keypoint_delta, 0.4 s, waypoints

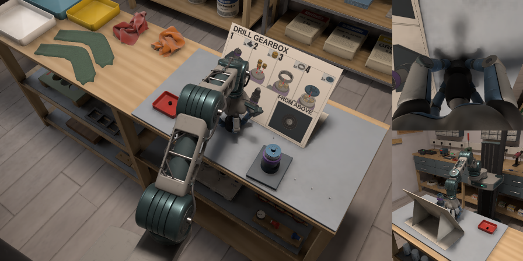R 76 1025 797, 0 100 -1, -99 0 -10, 52, tips 0 -35 158, 35 0 157, 0 36 157, -36 0 157. Camera 1063, -5 80 60, 100 6 0

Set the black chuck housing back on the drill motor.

R507453488486500503515500498t500517494i477500491m500476491r523500491
